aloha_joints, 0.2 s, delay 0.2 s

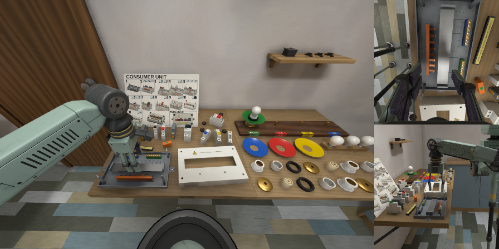R joints -104 104 67 131 64 98 57, 493 186 119, 1 0 -100, 100 2 1, 58. Torso joints 583. Base. Head 0 42. Camera 239 0 519, 74 0 -67, 0 -100 0
[-1.814, 1.810, 1.161, 2.285, 1.123, 1.704, 0.997, 0.49, 0.583, 0.000, 0.000, 0.000, 0.001, 0.734]

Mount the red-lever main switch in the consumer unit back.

[-1.561, 1.918, 1.212, 2.221, 1.081, 1.621, 0.643, 0.49, 0.580, 0.000, 0.000, 0.000, 0.001, 0.734]
